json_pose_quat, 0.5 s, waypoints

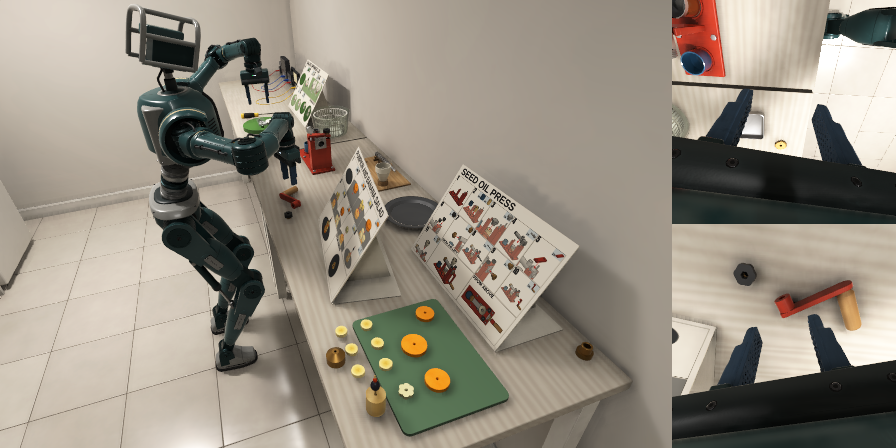R 345 -243 125, 0 0 -100, -26 97 0, 48. L 345 186 289, 0 0 -100, -98 20 0, 62. Base. Camera 82 -1529 785, 26 79 -55, 94 -35 -5
{"right": {"position": [0.345, -0.243, 0.125], "rotation": [0.001, 0.131, -0.991, -0.001], "gripper": 0.048}, "left": {"position": [0.345, 0.186, 0.289], "rotation": [0.001, -0.633, 0.774, 0.000], "gripper": 0.062}, "base": [0.000, 0.000, 0.000]}

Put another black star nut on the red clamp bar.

{"right": {"position": [0.314, -0.298, 0.064], "rotation": [-0.002, 0.069, -0.998, 0.001]}}
